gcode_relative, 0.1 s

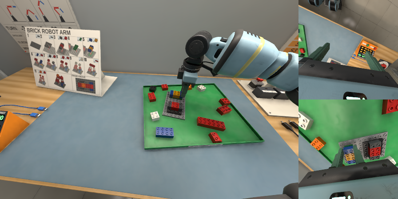R 589 -204 47, 0 0 -100, -94 35 0, 30. L 333 350 319, 0 0 -100, 0 100 0, 110. Base. Head -5 45. Camera 244 -7 362, 70 -6 -71, -9 -100 0

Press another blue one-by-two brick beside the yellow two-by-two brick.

T1 G91 G1 X-0.6 Y0.5 Z-2.2 A0.0 B0.0 C0.0 S0.4
